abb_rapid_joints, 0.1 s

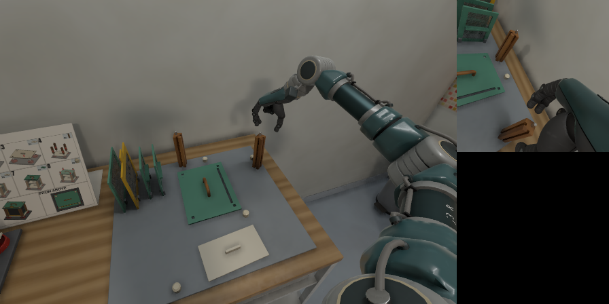R joints 49 76 -34 78 93 -70 -26, 544 -491 265, 0 0 -100, 94 35 0, 52, tips 15 13 124, 24 80 126, 7 80 125, -10 40 66, -22 39 60. Torso joints 788. Base. Head -34 41. Camera 122 -54 668, 62 -42 -66, -56 -83 0
MoveAbsJ [49.2,76.3,-33.9,77.8,93.2,-69.7,-26.2], vmax, fine, tool0;
g_MoveTo 51.6;
Set_thumb [15.2,13.3,124.2];
Set_index [24.1,79.9,125.6];
Set_middle [6.6,80.0,125.5];
Set_ring [-9.7,39.9,66.0];
Set_little [-21.5,38.8,59.8];
Set_torso [788.4];
Set_base [0.0,0.0,0.0];
Set_head [-34.0,41.1];

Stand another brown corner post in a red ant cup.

MoveAbsJ [51.6,71.8,-34.6,71.4,90.6,-70.6,-29.4], vmax, fine, tool0;
g_MoveTo 52.2;
Set_thumb [15.3,13.2,124.2];
Set_index [24.1,79.3,125.6];
Set_middle [6.6,79.3,125.5];
Set_ring [-9.8,40.0,65.8];
Set_little [-21.1,39.6,59.2];
Set_base [0.0,0.1,0.0];
